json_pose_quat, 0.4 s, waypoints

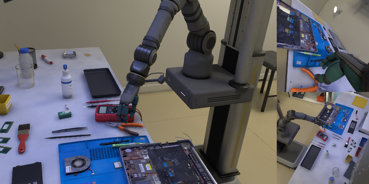R 469 298 63, 0 0 -100, 78 62 0, 26, tips 13 20 104, 18 59 105, 3 59 106. Camera 685 1062 552, -28 -85 -44, -96 29 4
{"arm": {"position": [0.469, 0.298, 0.063], "rotation": [0.000, -0.434, -0.901, 0.002], "gripper": 0.026, "thumb": [0.013, 0.020, 0.104], "index": [0.018, 0.059, 0.105], "middle": [0.003, 0.059, 0.106]}}

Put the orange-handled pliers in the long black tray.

{"arm": {"position": [0.469, 0.298, 0.051], "rotation": [-0.001, -0.433, -0.901, 0.001], "gripper": 0.027, "middle": [0.003, 0.060, 0.106]}}
